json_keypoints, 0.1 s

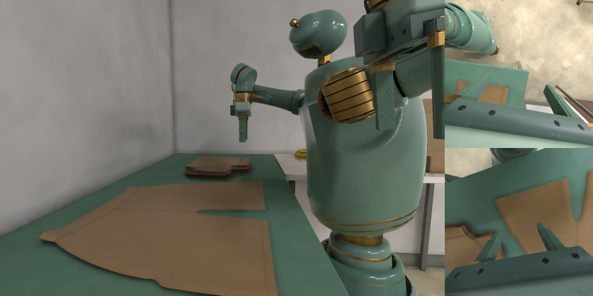R 377 -42 187, 0 0 -100, -3 100 0, 74. L 133 524 253, -12 -1 -99, 0 100 -1, 110. Base. Camera 275 822 259, 20 -97 -12, -98 -20 -1
{"right": {"points": [376.8, -41.9, 306.9, 378.9, -88.6, 186.8, 375.7, 5.4, 187.0]}, "left": {"points": [146.9, 524.8, 371.7, 132.3, 588.9, 252.1, 132.8, 458.9, 253.0]}, "base": [0.0, 0.0, 0.000]}

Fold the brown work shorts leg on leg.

{"right": {"points": [361.5, -61.3, 276.4, 364.4, -105.4, 156.3, 359.4, -16.9, 156.4]}, "left": {"points": [146.9, 524.6, 371.7, 132.3, 588.8, 252.2, 132.8, 458.8, 253.0]}}
